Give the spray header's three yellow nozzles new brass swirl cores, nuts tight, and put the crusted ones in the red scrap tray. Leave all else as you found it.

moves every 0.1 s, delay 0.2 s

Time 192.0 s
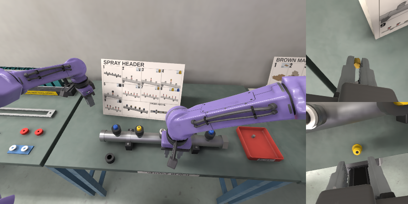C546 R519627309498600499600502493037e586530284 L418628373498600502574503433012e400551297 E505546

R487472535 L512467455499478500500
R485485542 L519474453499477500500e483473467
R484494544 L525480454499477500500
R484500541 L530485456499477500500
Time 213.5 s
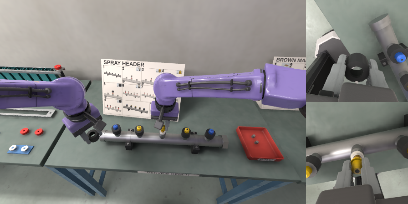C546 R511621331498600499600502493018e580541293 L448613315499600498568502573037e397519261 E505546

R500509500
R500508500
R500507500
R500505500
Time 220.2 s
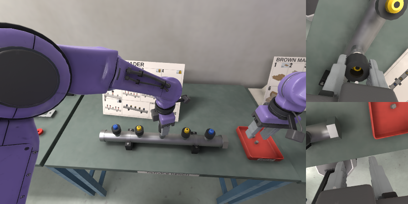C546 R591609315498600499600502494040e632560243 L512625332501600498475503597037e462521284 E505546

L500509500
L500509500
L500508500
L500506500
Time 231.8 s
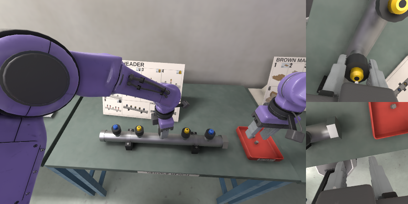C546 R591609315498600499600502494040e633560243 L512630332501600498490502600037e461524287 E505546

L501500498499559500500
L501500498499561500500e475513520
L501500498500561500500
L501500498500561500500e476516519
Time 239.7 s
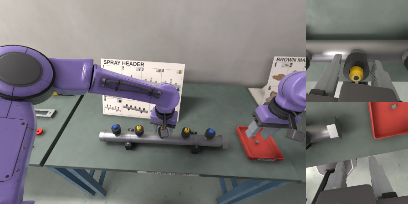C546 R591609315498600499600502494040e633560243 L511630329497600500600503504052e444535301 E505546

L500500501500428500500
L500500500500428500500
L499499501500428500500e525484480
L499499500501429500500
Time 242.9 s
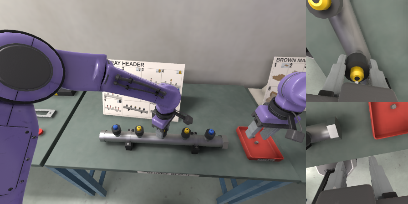C546 R591609315498600499600502494040e633560242 L512630330498600499576502565037e450529296 E505546

L500501499499564500500
L500501499499564500500e479523517
L500501499500563500500
L500501499500563500500e482525515
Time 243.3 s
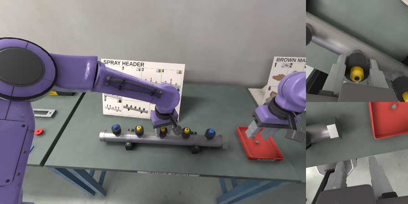C546 R592609315498600499600502494040e633560242 L511630330498600500599502511037e443535301 E505546

L500501499500563500500
L500501499500564500500e485525512
L500501499500564500500
L501501499500564500500e488525511
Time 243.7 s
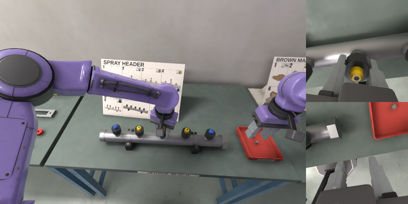C546 R591609315498600499600502494040e633560242 L510630330498600501580502440037e438542305 E505546

L501501499500564500500
L501501499500564500500e490526509
L501501499500564500500
L501501499500564500500e491525507
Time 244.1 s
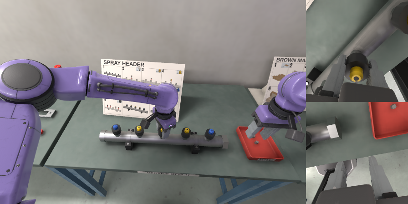C546 R592609315498600499600502494040e633560242 L509630330499600502532502405037e434549308 E505546

L501501499500564500500
L501501499500564500500e493524506
L501501499500563500500
L501501499500563500500e494524504
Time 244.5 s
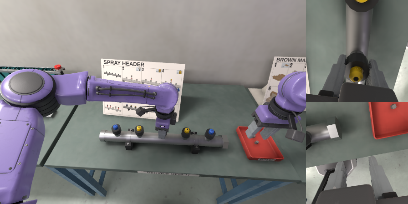C546 R592609315498600499600502494040e633560242 L509630332501600502466502406037e432556310 E505546

L501501499500564500500
L501501498500564500500e495524503
L500501498500564500500
L500501498500564500500e497524503
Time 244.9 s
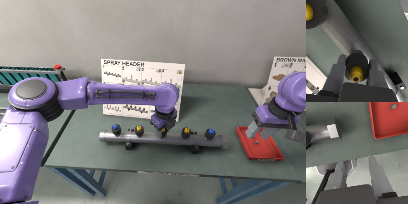C546 R592608315498600499600502494040e633560242 L509630333502600501415502448037e430563311 E505546

L500501498500564500500
L500501498500564500500
L500501498500562500500e498522501
L500501498500554500500
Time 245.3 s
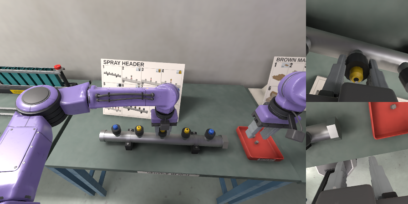C546 R591609315498600499600502494040e633560242 L510631333502600500401502513037e429570312 E505546

L500500498500545500500
L500500498500537500500
L500501498500532500500e500512500
L500501498500528500500
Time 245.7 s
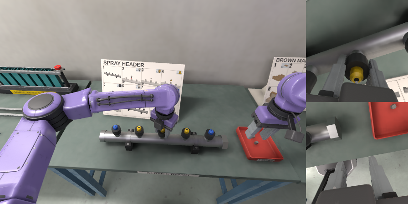C546 R591609315498600499600502494040e633560242 L511631333502600499423502564037e429575312 E505546

L500501499500525500500
L500501499500522500500
L500501499500519500500
hold
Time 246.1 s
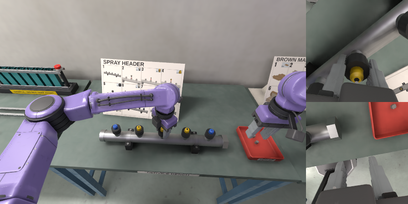C546 R591608315498600499600502494040e632560242 L512630333501600498445502584037e429576312 E505546

L500500499500508500500
hold
hold
hold
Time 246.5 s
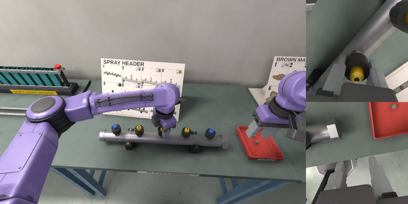C546 R591608315498600499600502494040e633560243 L512630333501600498456502590037e429577312 E505546

hold
L500500499500505500500
L500500499500508500500
L500500498500511500500
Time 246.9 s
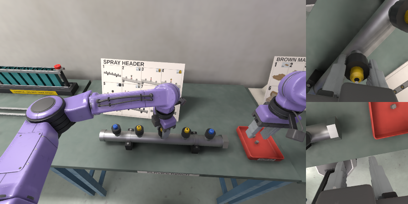C546 R591608315498600499600502494040e633560243 L512630333501600498458502591037e429577312 E505546

L500500498500512500500e499507499
hold
hold
hold
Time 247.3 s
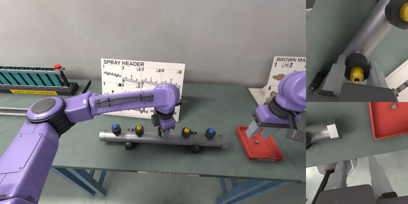C546 R592609315498600499600502494040e633561242 L512631332501600498466502594038e429580312 E505546

L501500499
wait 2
L501500499499505500500
L501500499499508500500
L501500499500511500500
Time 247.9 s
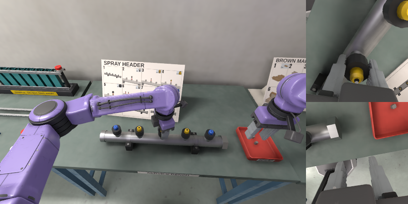C546 R592610315498600499600502494040e633560243 L512631332501600498468502595037e429580312 E505546

L501500499500512500500
hold
hold
hold
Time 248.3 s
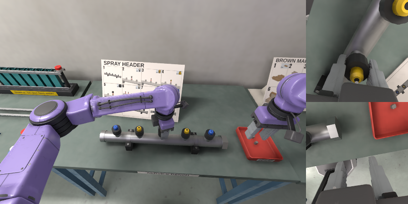C546 R591610315498600499600502494040e633560242 L512632332501600498477502597037e429581312 E505546

hold
L500500499500502500500
hold
hold
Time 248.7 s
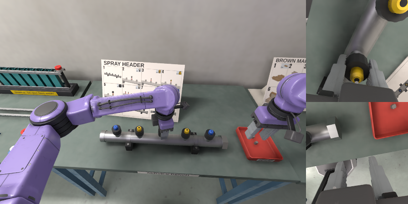C546 R591610315498600499600502494040e633560243 L512632332501600498479502598037e429581312 E505546

L500500499500501500517
hold
hold
hold
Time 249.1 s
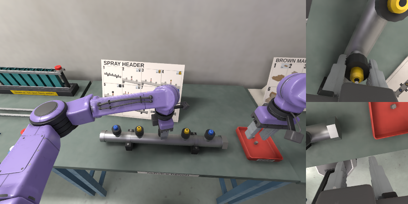C546 R591610315498600499600502494040e633560243 L512632332501600498480502598054e429581312 E505546

L500500500
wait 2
L500494500
L500487500
L500478500
L500471500e500484501
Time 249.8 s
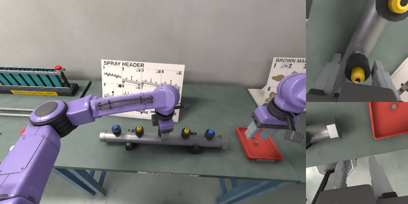C546 R591610315498600499600502494040e633560243 L512631332501600498480502598054e429580312 E505546

L500466500
L500465500
L500468500
L500474499
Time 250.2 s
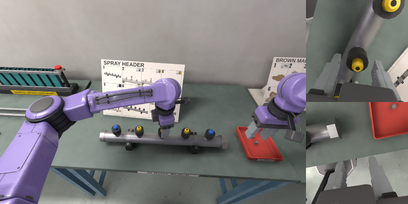C546 R591609315498600499600502494040e633560243 L512620332501600498480502598054e429574312 E505546

L500483499
hold
hold
hold
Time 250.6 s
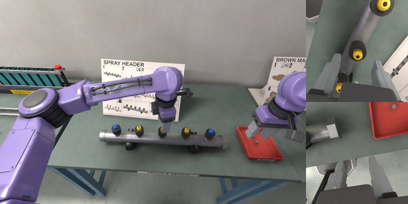C546 R591609315498600499600502494040e633560243 L512613332501600498480502598054e429569312 E505546

hold
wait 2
E493499
E471494
E439488
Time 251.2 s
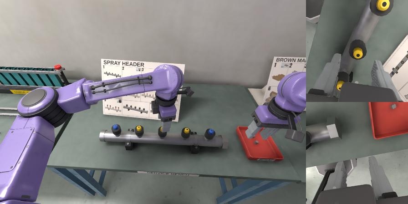C546 R590609316498600499600502495040e632560244 L511613332501600498479502598054e428569311 E504546

E405481
E377476
E360472
E356472
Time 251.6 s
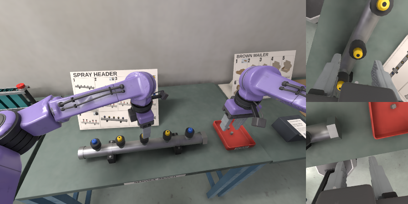C541 R552610343499600498594502533040e618562292 L472615327501600498444502583054e403570277 E482542

E367474
E392479
E427485
hold
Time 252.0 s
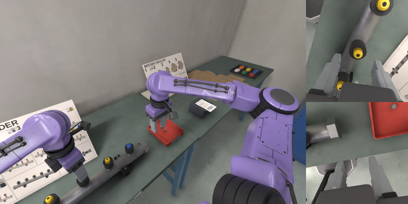C536 R492612352500600498568502574040e574564339 L429617301502600499411502546054e392573225 E453536

hold
hold
hold
L500500500
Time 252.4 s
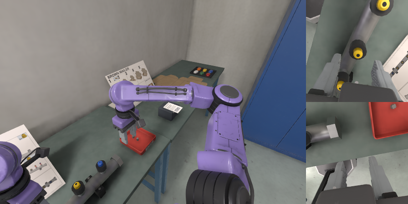C534 R475613350500600498557502582040e559564348 L420618291502600499406502534054e394573210 E446534

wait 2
E506500
E523500
E549500
E578500
E607500
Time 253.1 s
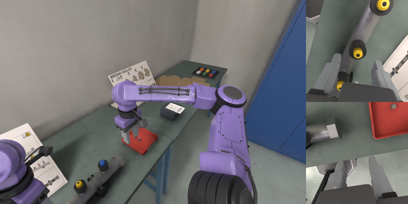C534 R489613352500600498566502575040e571564340 L427618299502600499410502544054e393573221 E452534

E632500
E652500
E667500
E675500
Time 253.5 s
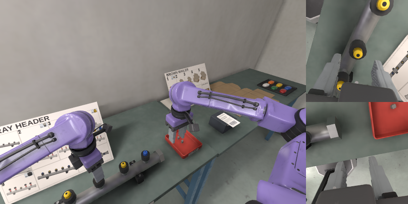C534 R555613340499600498595502530040e619564287 L475618327501600498446502584054e405573278 E483534

E678500
E674500
E663500
E646500
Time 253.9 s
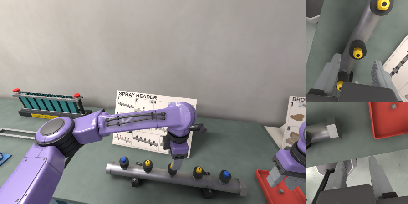C534 R611613284498600499594502466040e631564204 L540618322500600498508502600054e455573326 E520534

E624500
E597500
E567500
hold
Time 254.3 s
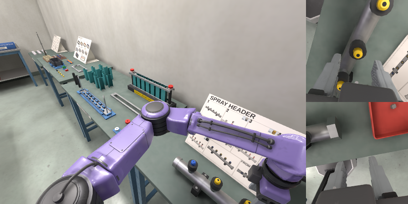C534 R624613212498600501558502419040e594564134 L586618284499600498563502577054e518573335 E555534

hold
hold
hold
hold
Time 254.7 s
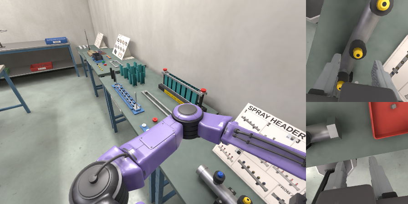C534 R622613201498600501551502414040e585564126 L591618276499600498570502572054e528573333 E560534

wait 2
E495501
E476505
E446511
E411517
E381523
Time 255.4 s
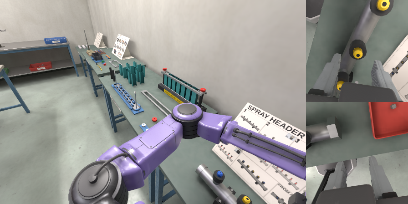C535 R623613206498600501555502416040e589564130 L589617280499600498567502575054e523573334 E558535

E361526
E354527
E362526
E383522
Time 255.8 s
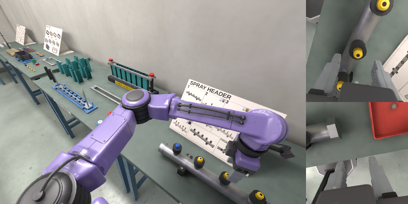C540 R619611266498600500587502451040e625562183 L555615316500600498524502597054e472571333 E530540

E415516
hold
hold
hold
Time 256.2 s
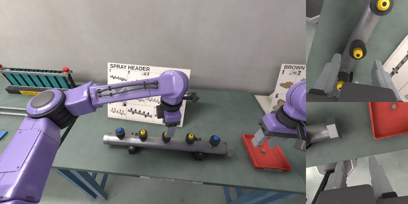C545 R589609318498600499600502497040e632560247 L509614332501600498477502597054e427569309 E503545

hold
hold
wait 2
R499499502501499499500
R498499505501497499505
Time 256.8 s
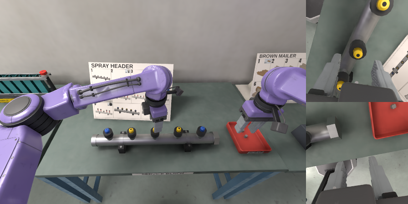C545 R584609322498600499600502502040e631560253 L504613332501600498473502596054e423569306 E500546

R496499508502495499500
R495499511503493499500
R494499514503491499500
R493499516504490498500
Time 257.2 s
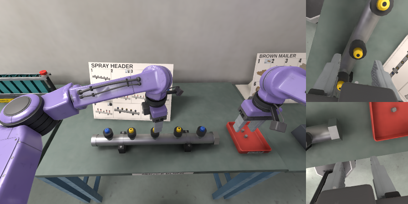C545 R584609324499600500600501506045e631559254 L504613332501600498473502596054e423569306 E500546

R493498518505489498500
R492498520505488498503
R491497523506486497500
R490498524506485497506
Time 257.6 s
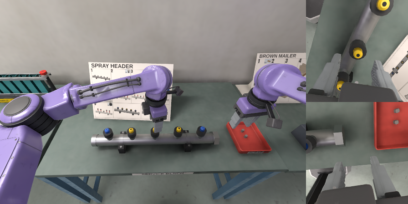C545 R581608330501600505598498519048e629556258 L504613332501600498473502596054e423569306 E500546

R490498526507483497500
R489497527507483497503
R489497529508481497500
R488496530508481497503
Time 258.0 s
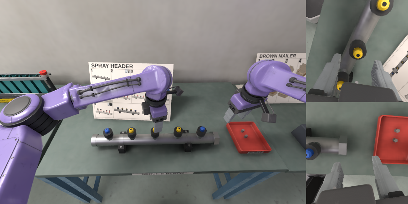C545 R579608337503599511594493533054e626553263 L504613332501600498473502596054e423569306 E500546

R487497532508480497500
R487496533509480496503e491500517
R486496534509479496500
R486496534509478496504
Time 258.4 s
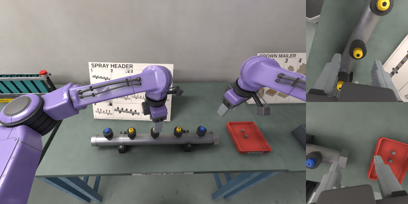C545 R575607347503598520585487551060e623552268 L504613332501600498473502596054e423569306 E500546

R485496535509478496500
R485496536510477496503
R484496536510477496500
R484496537510477496503
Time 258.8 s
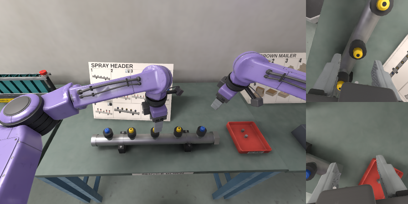C545 R570605359501595531568477570067e620552274 L504613332501600498473502596054e423569306 E500546

R484495536510477496500
R484496536510477496504e490507517
R484495536510477496500
R484495536510477496503
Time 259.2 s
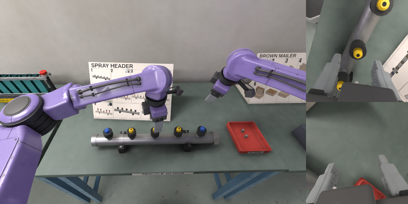C545 R566604369498592538550468580074e616552279 L504613332501600498473502596054e423569306 E500546

R485495535510477496500
R485496535509478496503
R485495534509478496500
R485495533509479496503
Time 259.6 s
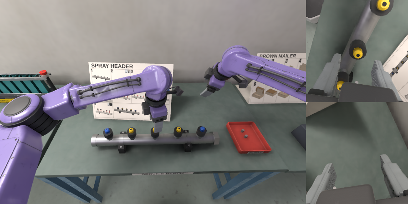C545 R561603380491588546528458586080e612554284 L504614332501600498473502596054e423569306 E500546

R485495532509479497500e487512515
R486496531509480497503
R487496530508480497500
R487496528508481497500
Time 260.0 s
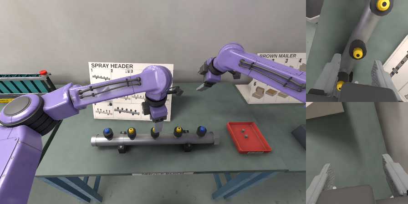C545 R556601390484585550507450586086e608557289 L504613332501600498473502596054e423569306 E500546

R488496527508482497500
R488496525508483497504
R489496523507485497500
R489497522506486497500
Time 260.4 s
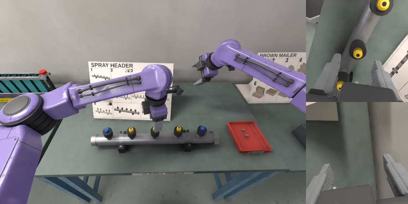C545 R552600399475581553486443581090e603559294 L504613332501600498473502596054e423568306 E500546

R490497520506487498500
R490497518505488498503
R492498516505489498500
R492498513504491499500
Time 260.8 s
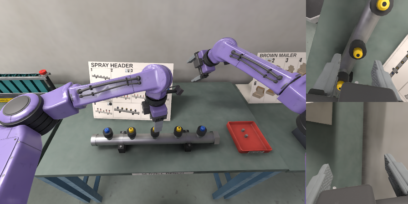C545 R548599406470579554473439574093e598562298 L504613332501600498473502596054e423568306 E500546

R494499511504492499500
R495498509503494499500
hold
hold
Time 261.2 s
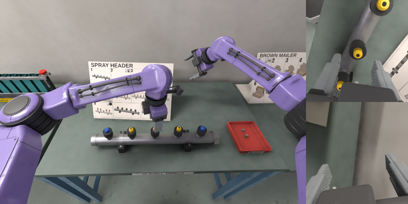C545 R546599409466577554466437569093e594564300 L504613332501600498473502596054e423569306 E500546

hold
hold
hold
L494497497
L488493494
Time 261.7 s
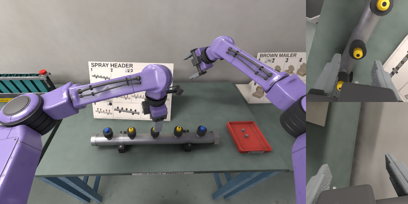C545 R546598410466577554465436569093e593564301 L504613332501600498473502596054e423569306 E500546

L479488490
L472484486e471493491
L464480482
L457476479
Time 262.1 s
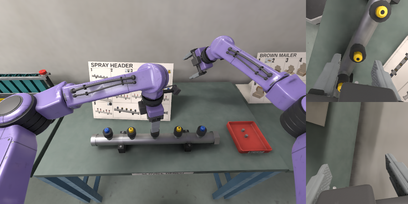C545 R546598410466577554465436569093e593564300 L499610330501600498473502596054e418567304 E500546

L452473476
R500500500 L448471474
L445469472e451485468
L443468471
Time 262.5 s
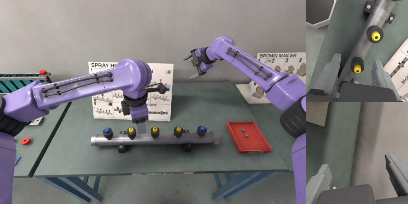C545 R546599410466577554465436569093e593564300 L486602323501600499473502596054e405563298 E500546

L443467470
L444468471
L446469472
L449471473
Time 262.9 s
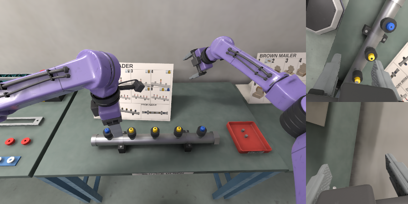C545 R546599410466577554465436569093e593564301 L468593314501600499473501596054e390559286 E500546

L454474476
L460477479
L467482483
L475486487
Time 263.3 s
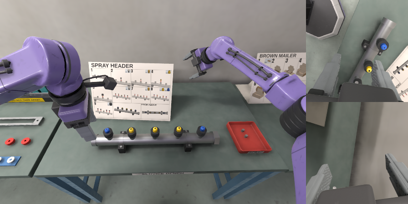C545 R546599410466577554465436569093e593564301 L452584306501600499473502596054e379556273 E500546

L484491492
hold
hold
L499499499
